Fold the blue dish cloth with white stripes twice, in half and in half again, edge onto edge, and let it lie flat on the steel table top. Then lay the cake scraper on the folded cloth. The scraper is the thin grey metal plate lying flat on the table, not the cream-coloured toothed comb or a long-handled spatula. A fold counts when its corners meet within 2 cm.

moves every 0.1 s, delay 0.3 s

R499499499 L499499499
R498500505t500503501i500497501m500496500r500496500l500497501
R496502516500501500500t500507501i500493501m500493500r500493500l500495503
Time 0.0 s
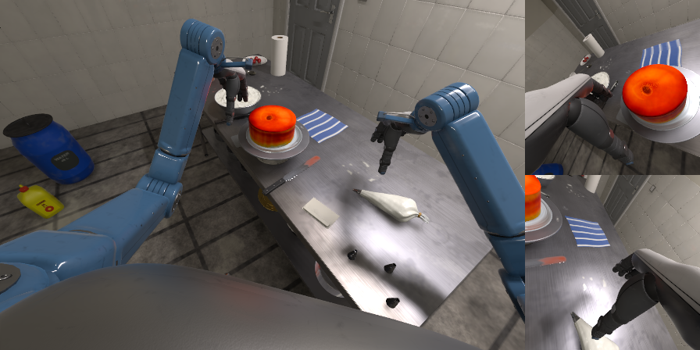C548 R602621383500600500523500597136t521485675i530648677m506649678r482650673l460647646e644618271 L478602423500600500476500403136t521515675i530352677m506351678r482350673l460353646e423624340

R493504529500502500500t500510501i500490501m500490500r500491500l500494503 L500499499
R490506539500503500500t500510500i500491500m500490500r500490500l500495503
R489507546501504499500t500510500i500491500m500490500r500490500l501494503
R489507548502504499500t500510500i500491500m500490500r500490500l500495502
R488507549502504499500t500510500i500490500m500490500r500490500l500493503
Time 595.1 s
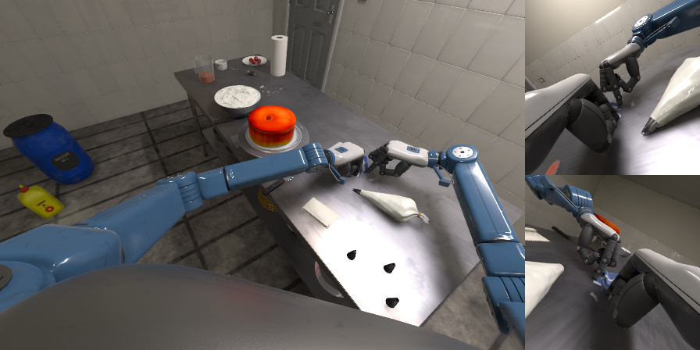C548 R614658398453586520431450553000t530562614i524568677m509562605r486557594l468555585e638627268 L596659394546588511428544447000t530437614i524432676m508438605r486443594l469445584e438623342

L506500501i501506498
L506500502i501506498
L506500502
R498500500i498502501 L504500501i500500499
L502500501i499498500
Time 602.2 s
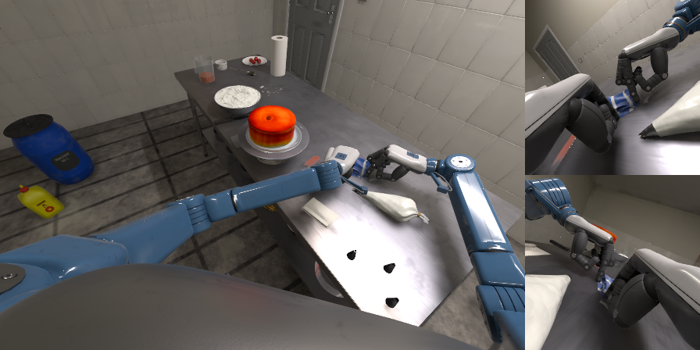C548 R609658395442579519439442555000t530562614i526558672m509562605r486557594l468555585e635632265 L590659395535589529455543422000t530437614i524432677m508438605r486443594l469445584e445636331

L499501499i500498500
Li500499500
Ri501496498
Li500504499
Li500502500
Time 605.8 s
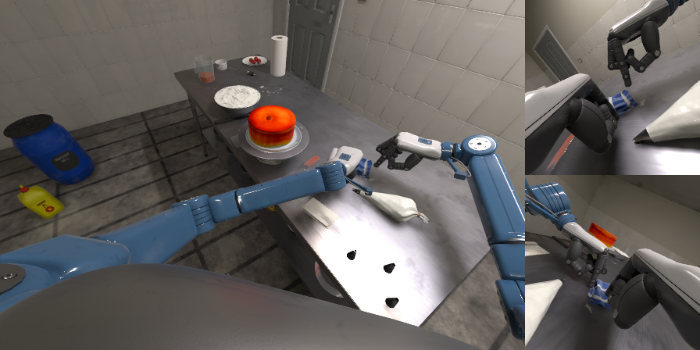C548 R616646396454586520431451553000t530562614i525566676m509562605r486557594l468555585e641624266 L592659394535589530455543422000t530437614i524431677m508438605r486443594l469445584e447636330

R516495520498500496500 L480476517498510504500i499498501e477470528
R514495519499500496500 L477482523497514504500e471463532
R513495517499500496500 L476485525497515504500e471461530
R511496512499500496500 L479489522497513503500e476465524
R507496508 L484490516498510502500
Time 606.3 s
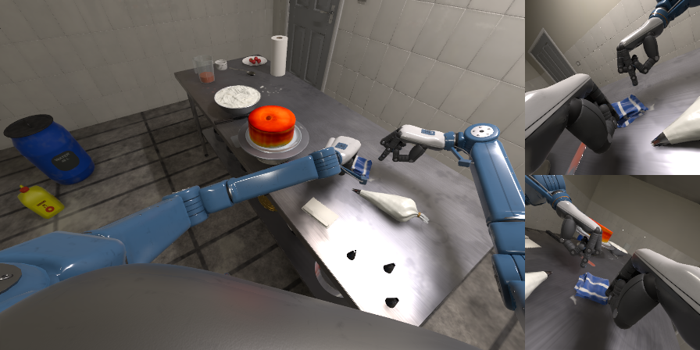C548 R624645405457589517428455554000t530562614i525566676m509562605r486557594l468555585e640616278 L586648396534590526449541425000t530437614i524432677m508438605r486443594l469445584e440630337

R503497503 L490493508498506501500
hold
hold
R499499499
hold
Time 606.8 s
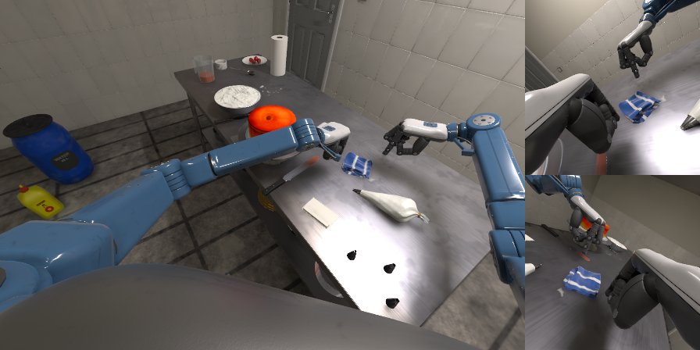C548 R629643410460591515427459554000t530562614i525566676m509562605r486557594l468555585e639608286 L577644405533593516433536435000t530437614i525434676m508438605r486443594l469445584e429615347

hold
R491500493500499501500 L503500499501500499500
R482501486501498503500 L507501499501501499500
R475503480501498504500 L511503497501502499500
R472503477501497505500 L512502497502503498500
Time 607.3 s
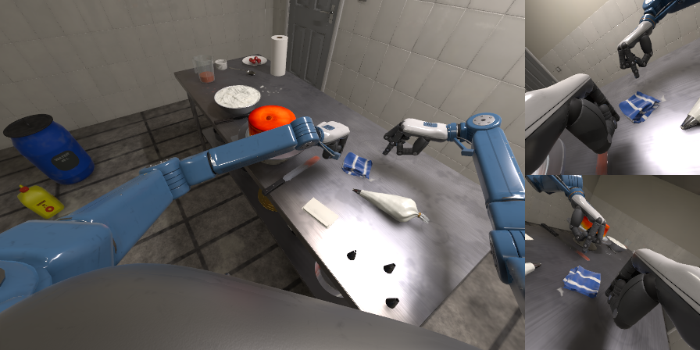C548 R629644411461591515427459554000t530562614i525566676m509562605r486557594l468555585e639608286 L577644405533593516432535435000t530437614i525434676m508438605r486443594l469445584e429615347

R470504476502497506500e498521482 L513503497502503498500
R469505477502497506500 L512503499502502498500
R470506478501497506500 L513503498502502498500
R472507479501496506500 L513504498502502498500
R479512484501497505500 L511505499501502498500
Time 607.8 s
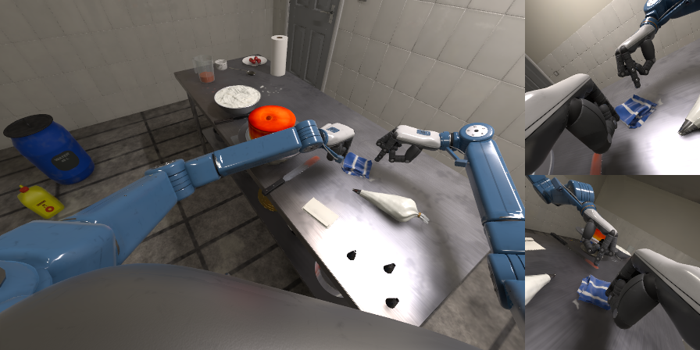C548 R617645401455588516427453550000t530562614i525566676m509562605r486557594l468555585e639619276 L583646405536592517431538439000t530437614i525434676m508438605r486443594l469445584e433616347

R485517489500498504500 L509506498501502498500
R491520494 L506508498
R495519498 L504509498
R498515500 L501508499
R499510500 L500506499
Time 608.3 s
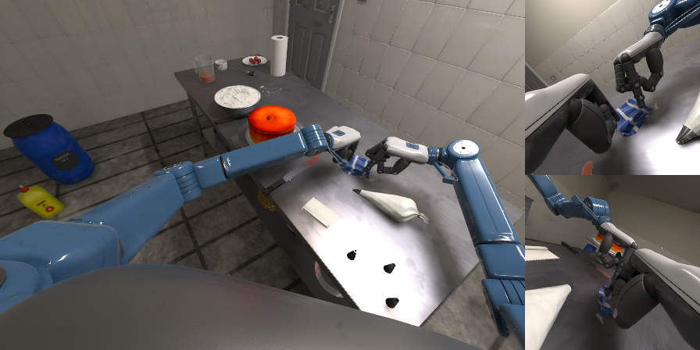C548 R605651392447584515429447546000t530562614i525566676m509562605r486557594l468555585e637628267 L590649404539591517429541442000t530437614i525434676m508438605r486443594l469445584e438617346

R499505499
hold
Ri500502501
Ri500503501
hold
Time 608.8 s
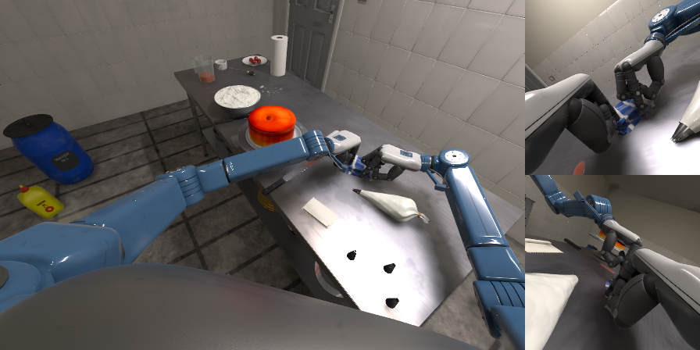C548 R604659392446583515429446546000t530562614i525566676m509562605r486557594l468555585e635631267 L592653404539590517429542443000t530437614i525434676m508438605r486443594l469445584e439620344

hold
R498500500i499500500
hold
hold
R499501499i500499500
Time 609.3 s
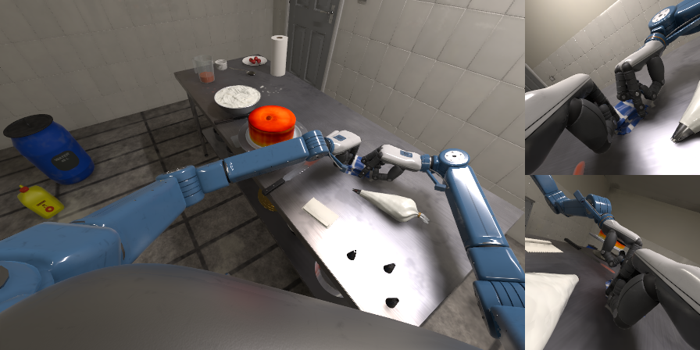C548 R604659392446583515429446546000t530562614i525569677m509562605r486557594l468555585e635630267 L592653404539590517430542443000t530437614i525434676m508438605r486443594l469445584e439620344

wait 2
Ri500498499 L499504500
Ri500497499 L499509500
Ri500499500 L499512499
L500510499
Ri500497499 L499506499501500499500
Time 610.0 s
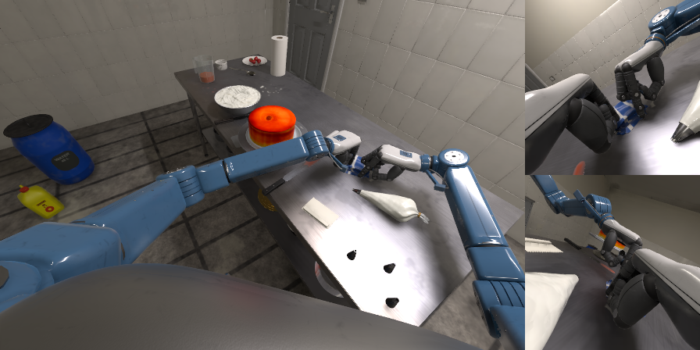C548 R604659392446583515429446546000t530562614i524570677m509562605r486557594l468555585e634631267 L592653404539590517430542443000t530437614i525434676m508438605r486443594l469445584e439620344

hold
L499499499
Ri500497499 Li500498501
hold
hold
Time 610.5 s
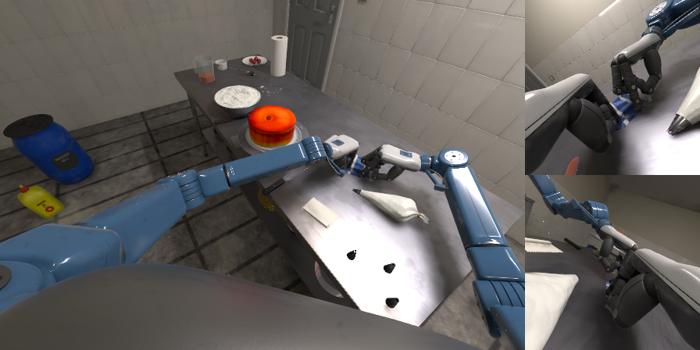C548 R604659392446583515429446546000t530562614i524569677m509562605r486557594l468555585e634631267 L592658404540590518430543443000t530437614i525434676m508438605r486443594l469445584e439622343

L499500499
hold
Ri500497499 L499501500i499499500
L499501500
L499501499
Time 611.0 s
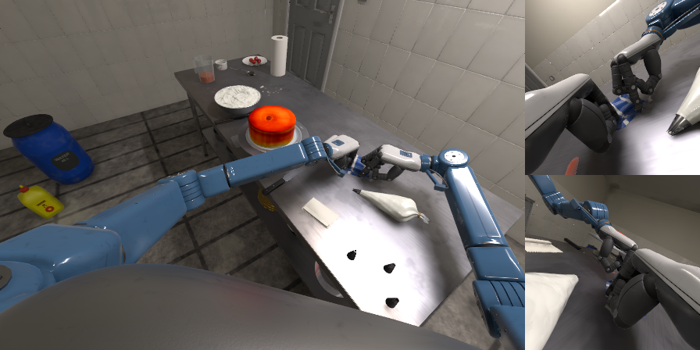C548 R604659392446583515429446546000t530562614i524569677m509562605r486557594l468555585e634631267 L592658404540590518430543443000t530437614i525432677m508438605r486443594l469445584e440623342

Ri500496499 Li500501500
hold
Li500501500
Ri501496499
hold
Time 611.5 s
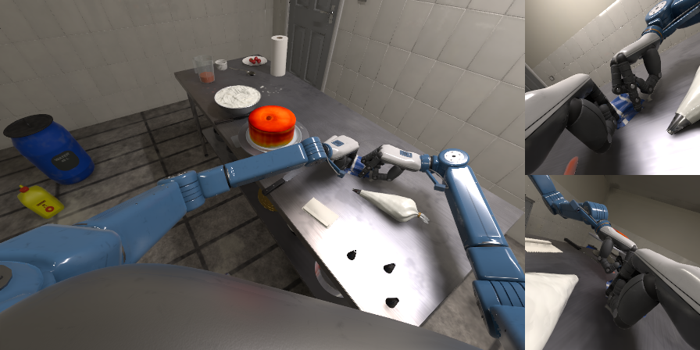C548 R604659392446583515429446546000t530562614i524568677m509562605r486557594l468555585e635631267 L592659404540590518430543443000t530437614i524431677m508438605r486443594l469445584e440623342

Ri500497499 L498501500
L496501501
L495500502
L495500502i500499500
Ri500499500 L495501502
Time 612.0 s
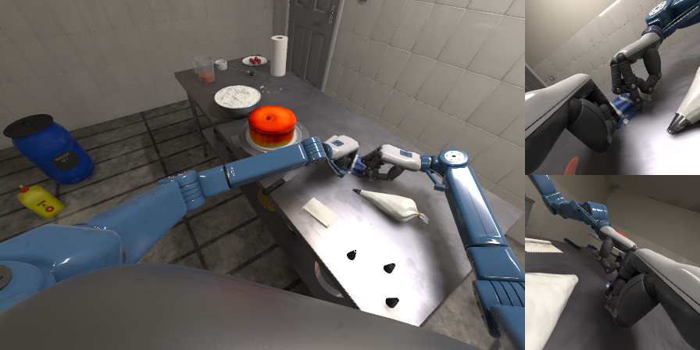C548 R604659393446583515429446546000t530562614i525566676m509562605r486557594l468555585e635631268 L592659404540590518430543443000t530437614i524432677m508438605r486443594l469445584e440623342

L495501502
L495501501i499497501
Li499496501
hold
Ri499500500
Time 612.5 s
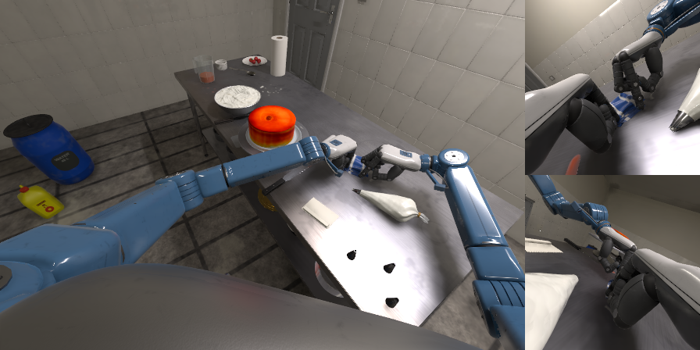C548 R604659393446583515429446546000t530562614i525567676m509562605r486557594l468555585e635631268 L591659405541590518430543443000t530438614i525434676m508438605r486443594l469445584e438622343

Li499496501
Ri500501500 L497501501
L495501502i499495502
L494501502
Ri499502501 L494501502i499497501
L495500501
L495500501i500501500
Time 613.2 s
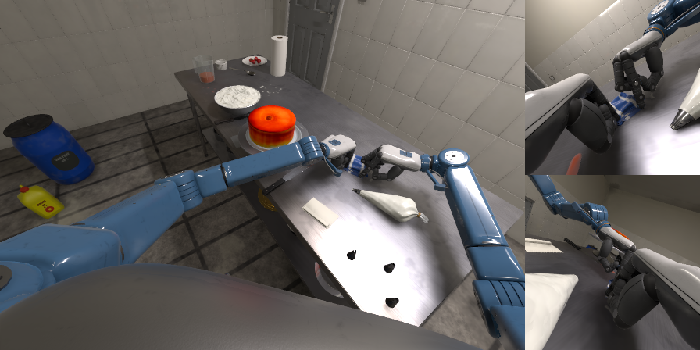C548 R604659393446583515429446546000t530562614i525567676m509562605r486557594l468555585e634631268 L590659405541590518430543443000t530437614i524432677m508438605r486443594l469445584e437622343

Li500502499
Li500503499
Li500503499
hold
L499498499i500503499
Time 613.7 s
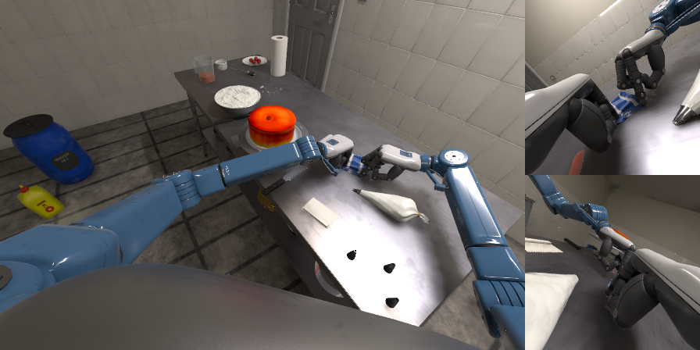C548 R604659392446583515429446546000t530562614i524568677m509562605r486557594l468555585e635631268 L588659406540590518430543443000t530437614i524429678m508438605r486443594l469445584e436622343

L498493500i500504499
L496487502
L489480505
L483476507i500499500
L481476509
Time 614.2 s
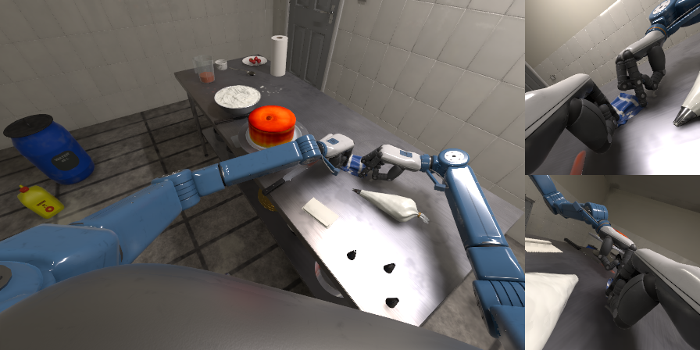C548 R604659392446583515429446546000t530562614i524568677m509562605r486557594l468555585e634630267 L588657406540590518430543443000t530437614i524432677m508438605r486443594l469445584e436622343

L484482507
L490490504
hold
hold
hold
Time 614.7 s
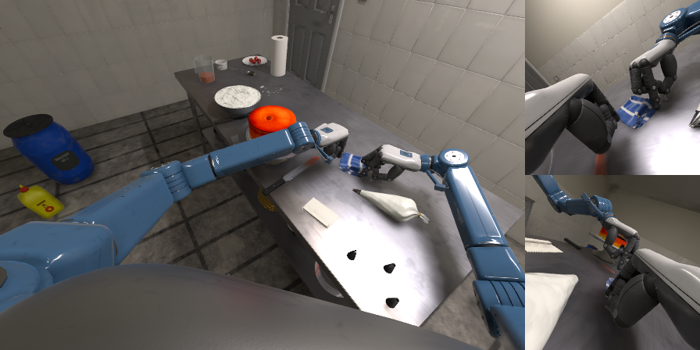C548 R604659392446583515429446546000t530562614i524568677m509562605r486557594l468555585e635631267 L580647410540590518430543443000t530438614i525435676m508438605r486443594l469445584e429617346

R498495497 L499499499
R497491494
R499483494
R503475497i500501500
R511472504500501498500
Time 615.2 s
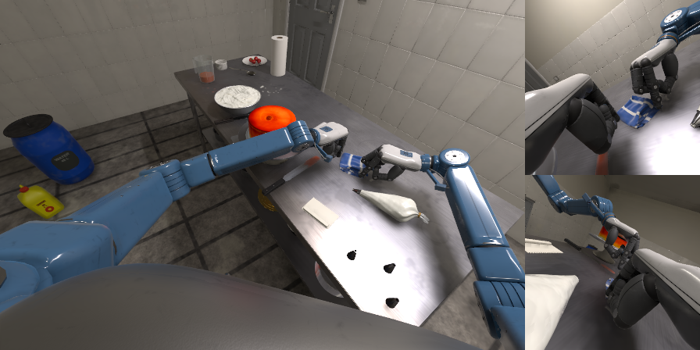C548 R604658392446583515429446546000t530562614i524567677m509562605r486557594l468555585e635631267 L580647410540590518430543443000t530438614i525435676m508438605r486443594l469445584e429616346

R519474512499502497500
R528481522498503495500i500502501
R533489529498503494500
R535492531498504493500
R533493529498504493500i499502501
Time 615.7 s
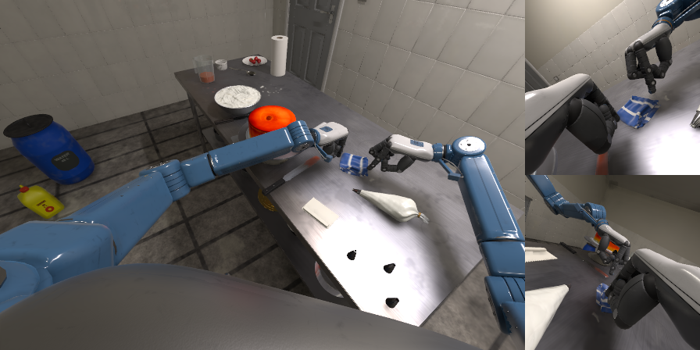C548 R610647394449585515429449548000t530562614i525565676m509562605r486557594l468555585e638626268 L580647410540590518430543443000t530438614i525435676m508438605r486443594l469445584e429616346

R527493524499503493500
R519494517500502494500
R510496508500502496500
hold
hold
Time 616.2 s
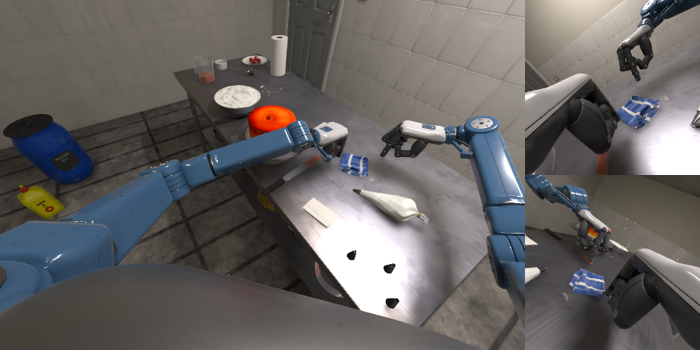C548 R627644409458590514427458553000t530562614i524568677m509562605r486557594l468555585e638611285 L580647410540590518430543443000t530438614i525435676m508438605r486443594l469445584e428616346

hold
R489503503501501501500
R480508508502501503500
R473512511502501505500
R473512511502501506500
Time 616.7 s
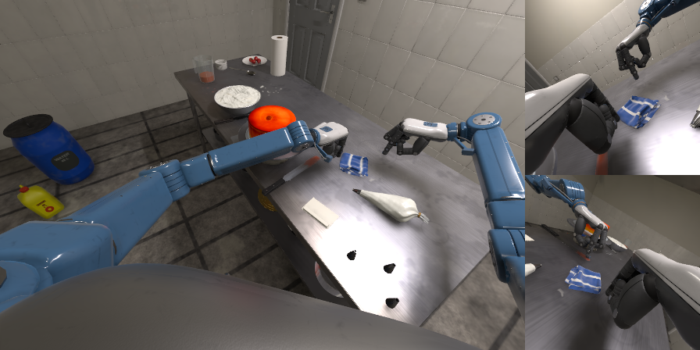C548 R629643411461591515427459555000t530562614i524568677m509562605r486557594l468555585e639608287 L580647410540590518430543443000t530438614i525435676m508438605r486443594l469445584e428616346

R477515508502501505500
R483516505
R490516502501500501500
R495514500
R498512499
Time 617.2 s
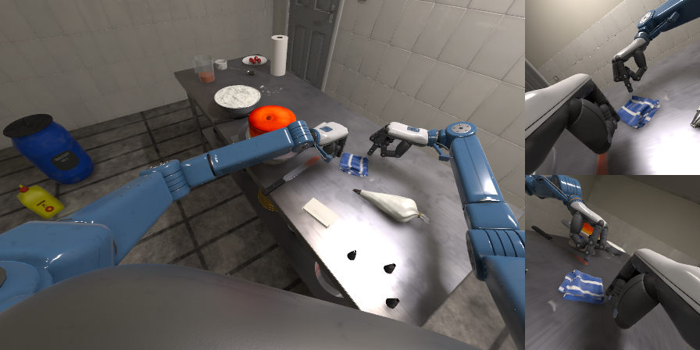C548 R617651416453587518431452554000t530562614i524568677m509562605r486557594l468555585e632613289 L580647410540590518430543443000t530438614i525435676m508438605r486443594l469445584e429616346

R499509498
R499505499
R499501499
hold
hold
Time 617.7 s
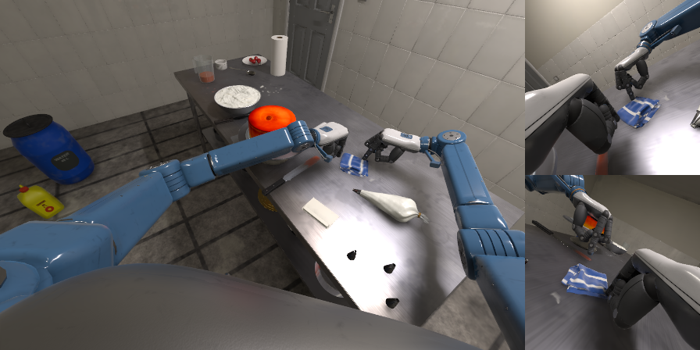C548 R616658417452586518432451554000t530562614i524569677m509562605r486557594l468555585e629615291 L580647410540590518430543443000t530438614i525435676m508438605r486443594l469445584e429616346

hold
Ri500499500
hold
hold
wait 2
L506500491500499500500
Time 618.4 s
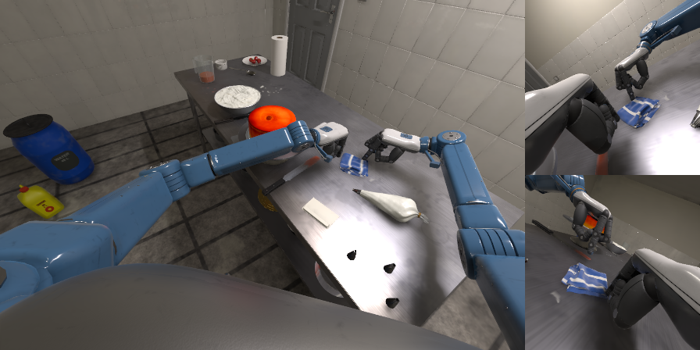C548 R616658417453586518432451554000t530562614i524568677m509562605r486557594l468555585e629615291 L580647410540590518430543443000t530438614i525435676m508438605r486443594l469445584e429616346

L514502484500497500500
L520503477500496501500
L521505477500495501500
L517509481500495500500
L512514486
L505516493500498500500
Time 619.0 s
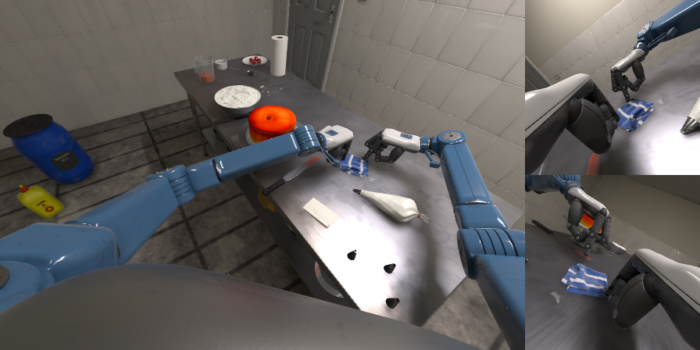C548 R616658417453586518432451554000t530562614i524568677m509562605r486557594l468555585e629615291 L585648405539590519432542441000t530438614i525435676m508438605r486443594l469445584e434620344

L502516498
L499514501
L499510501e502500500
R498500498 L499505500
hold
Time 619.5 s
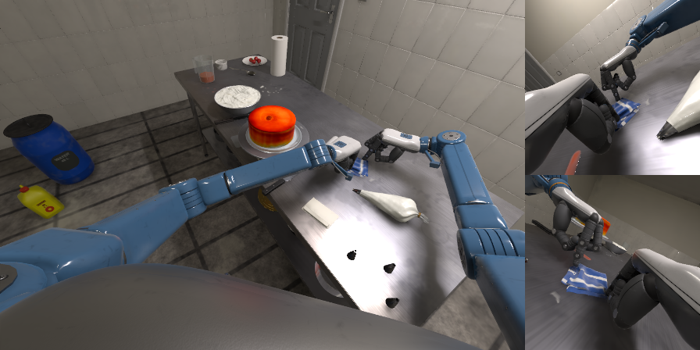C548 R616658417453586518432451554000t530562614i524567677m509562605r486557594l468555585e629615291 L591656399538590520435541437000t530438614i525435676m508438605r486443594l469445584e440628338

Ri500501500
hold
hold
Ri499503501 L499499499
hold
